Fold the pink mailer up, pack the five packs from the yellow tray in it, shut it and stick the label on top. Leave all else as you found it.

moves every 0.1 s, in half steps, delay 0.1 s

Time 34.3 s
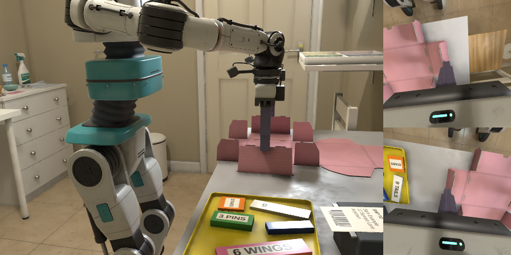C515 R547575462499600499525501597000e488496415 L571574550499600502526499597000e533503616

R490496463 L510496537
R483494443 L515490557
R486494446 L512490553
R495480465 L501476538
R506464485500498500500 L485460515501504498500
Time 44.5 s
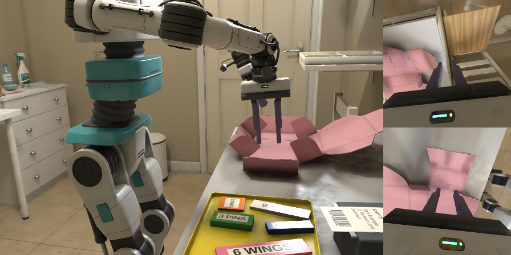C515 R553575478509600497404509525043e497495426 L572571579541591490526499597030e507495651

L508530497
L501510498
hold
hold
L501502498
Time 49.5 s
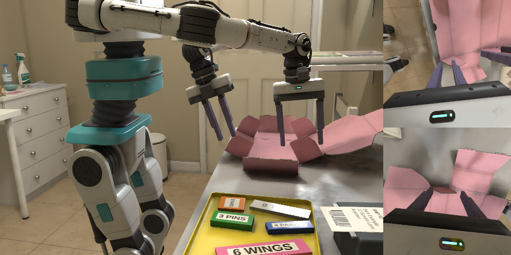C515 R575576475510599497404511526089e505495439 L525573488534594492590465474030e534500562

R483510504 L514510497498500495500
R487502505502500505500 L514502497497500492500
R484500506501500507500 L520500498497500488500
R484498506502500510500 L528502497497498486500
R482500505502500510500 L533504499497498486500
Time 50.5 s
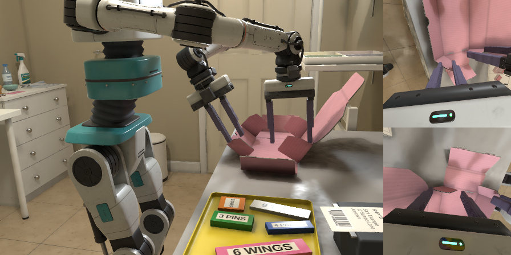C515 R568575477508600498404508527089e503495436 L532573486550586485582448476030e534500561

R488518502 L545524502498496484500
R491520500 L541522500499496487500
L536518498498498488500
L528512497498500488500
L526510500498498488500
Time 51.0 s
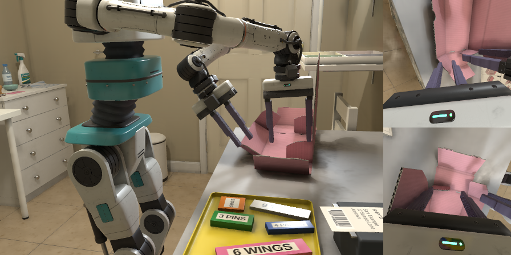C515 R568574477508600498404508527089e503495435 L538576485559579483576439478031e533500560

L527512503
hold
hold
hold
R490512502 L520506504
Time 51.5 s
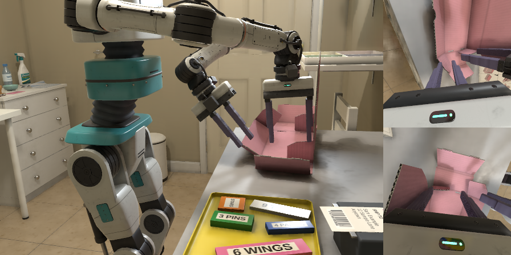C515 R568574477508600497404508527089e503495435 L538576484561577482574436478031e533501560

R490510502 L515500506
R491504500 L508494506
R492498499 L499488506
R494490499 L486476507
R496480500 L476464511
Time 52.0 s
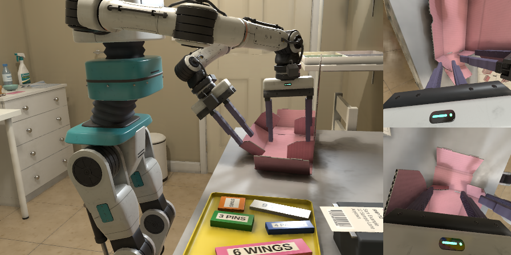C515 R567574477506600498404506527088e503495435 L538573486562576483573435479030e533500560

R497466501 L480472531501502498500
R498458499 L494484554500506500500
R488462497e497474488 L501488579500508500500e526478570
R475468493501500503500 L502486597500508500500e525474587
R454470486 L507490604501508498500e521476598
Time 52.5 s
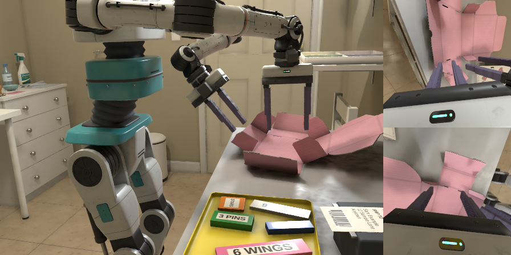C515 R565564477504600498404505527088e503490433 L535567500562576480572435476030e537496569

R434472480501498503500 L518498604500506496500e514478604
R419482476500496504500 L528510601497504492500e503486604
R413492473 L535518596496502489500e494494600
R424498478500498504500 L533520580498500490500e489498580
R442500483 L527518559499498493500
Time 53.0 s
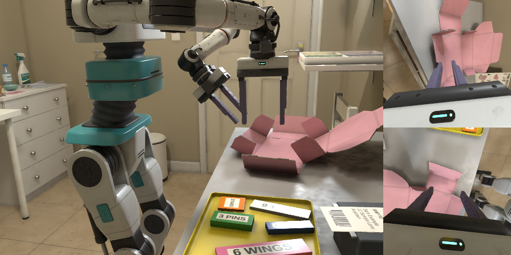C515 R545559471503600499403503525088e493487419 L542569527566571475566430474030e540491598

R465500489 L515512537500498496500
R483500495501500503500 L505506518
L502502505
hold
L502500501
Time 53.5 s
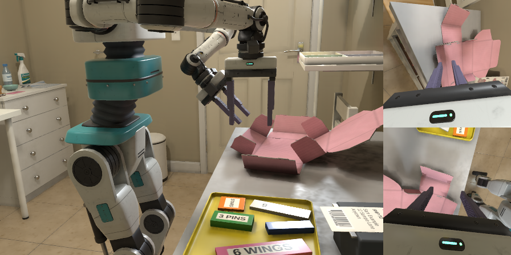C515 R538559469501600499403501525088e488487414 L545570534568569475564428475030e538491607

hold
R500500500500500500460 L499504502499500497500
R500500500500500500460 L494514504496504489500e492536508
R500500500500500500460 L486524507493506482500e483568514
L483528510491506476500e476580520
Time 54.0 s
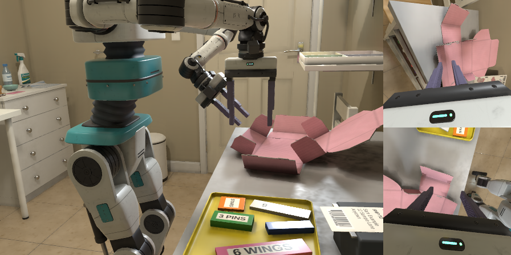C515 R538559469501600499403501525088e488487414 L543573535572563472558423476030e536498609

L485528509490506478500e471574522
R500502500500500500460 L504528502494504484500e474554519
R500502500500500500460 L524526491497500492500e480536515
R500502500500500500471 L533526484497500497500e485524513
L533524484e488518512
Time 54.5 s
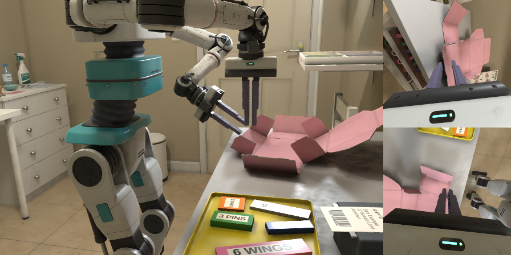C515 R538559469501600499403501525000e488487414 L545580535579552467548415479030e531511613

R500500500 L526518490e492510508
L516510494
L508504497
hold
hold
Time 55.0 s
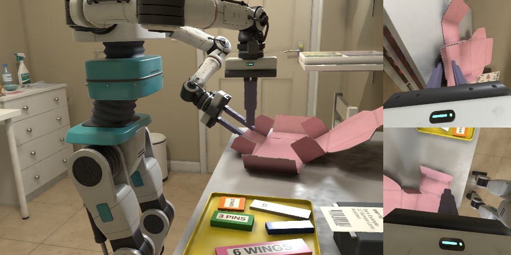C515 R538559469501600499403501525000e488487414 L550584533579552467548415479030e529513614

hold
L498500499502500501470
hold
L500498500500500500500
L500500500
L500500500
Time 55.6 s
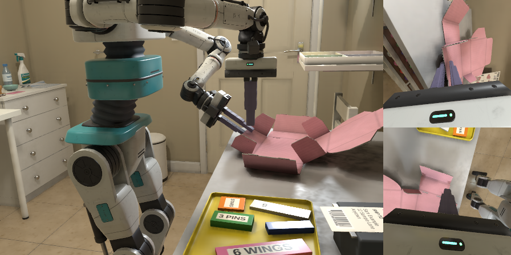C515 R538559469501600499403501525000e488487414 L550583532579552467548415479006e529513614

L498500499501500503500
L499498497504500511500
L498494495507498518500
L495490491510496526500
L490490489512494532500
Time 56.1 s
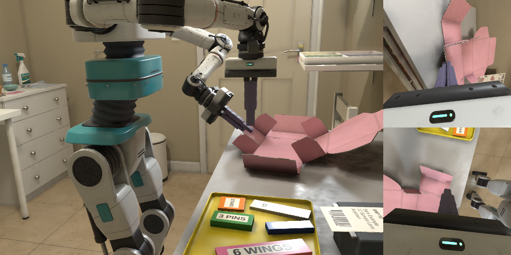C515 R538559469501600499403501525000e488487414 L550582532574560470556420476003e531511614

L487490485515494537500
L485490485514492539500
L485492485513492540500e521456472
L485494485513492540500e519458471
L485494485512492542500e513470475
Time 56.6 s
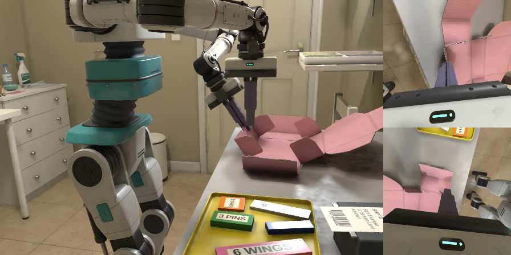C515 R538559469501600499403501525000e488487414 L547579528551585484580447472003e536501608

L484494487512492542500
L488496488511492540500
L492498488510494537500
L497498492508494532500
L500498496507496525500
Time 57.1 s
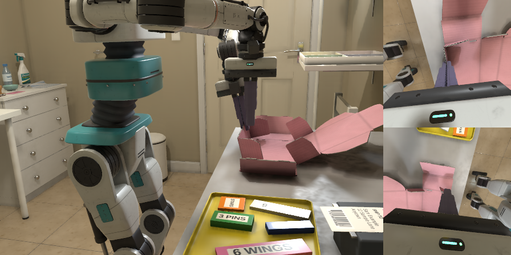C515 R538559469501600499403501524000e488487414 L544577524518598497595481474003e539495600

L499500497504498517500
L501502498
L500502500500500504500
hold
hold
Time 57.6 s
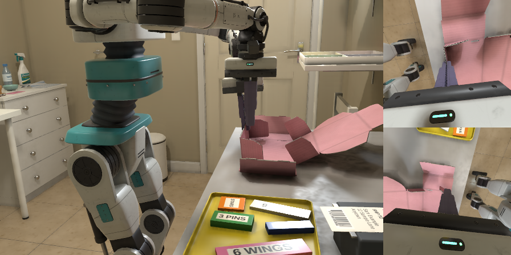C515 R538559469501600499403501524000e488487414 L544577523509600500596492475003e539495598

R507530503
R513560506
R509574504
R504570502500498500500 L500502500
R502562505 L500502500500500504500
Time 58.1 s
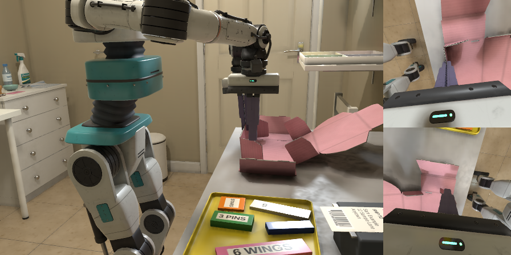C515 R540573470500600499403500524000e489494417 L544577523508600500596492475003e539495598

R506550507 L503502499501500507500
R516532518 L503500499500500509500
R524514530503500499500 L503500499501500507500
R525504533505500498500e519500521
R521500533505500498500
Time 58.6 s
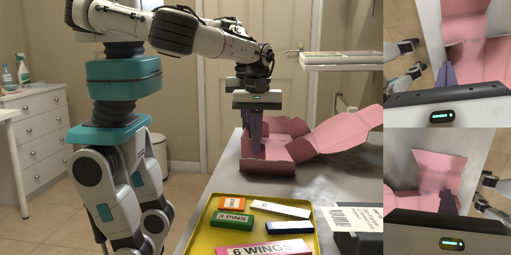C515 R544581475500600501403500524000e492498421 L545577523503600501597497475003e539495597

R515500535505500498500
R510500537505500498500
R504500537505500498500
R497500538505500498500
R490500537505500498500
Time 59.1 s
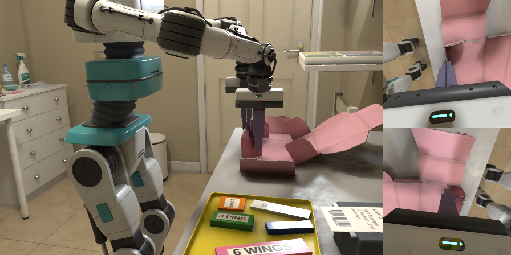C515 R547581485502600505403501524000e496499426 L545577523504600501597497475003e539495597

R486500533505502498500
R482500527505500498500
R482502521504500500500
R488502512
R497498503
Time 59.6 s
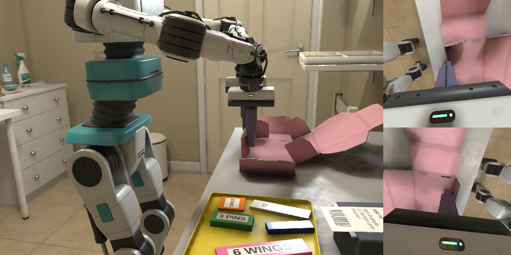C515 R543581492503600509403501524000e496501427 L545577523504600501597497475003e539495597

R502482496
R505464493
R507448494
R508440492497500501500
R515446487492500499500e511462505
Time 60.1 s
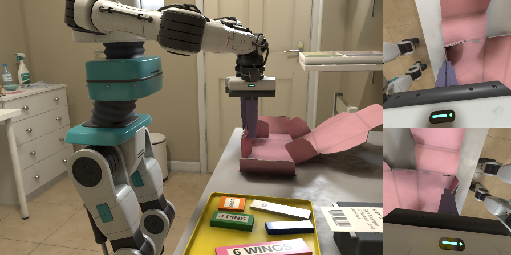C515 R544571491503600509403501524000e497496425 L545577523504600501597497475003e539495597

R527458479488500497500
R549466462486500496500
R571470452487500494500
R584478447492500494500
R585488445495500496500
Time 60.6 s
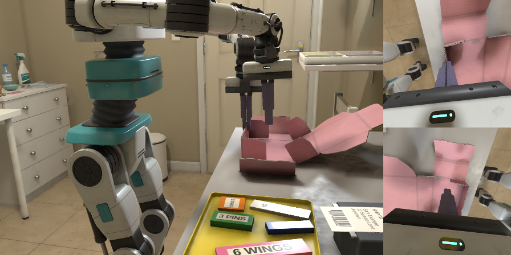C515 R559562480507600498403507524000e500489429 L545577523504600501597497475003e539495597

R573494453498500495500
R557498464498500495500
R536500477
R516500487
R505500498499500497500
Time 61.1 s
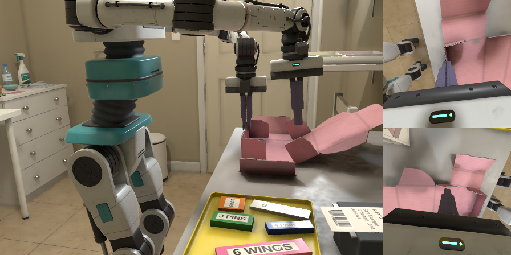C515 R572561472509600497403509524000e503489433 L545577523504600501597497475003e539495597

hold
R500500500
hold
R500500500500500500540
R500500500500500500540
R500500500500500500540
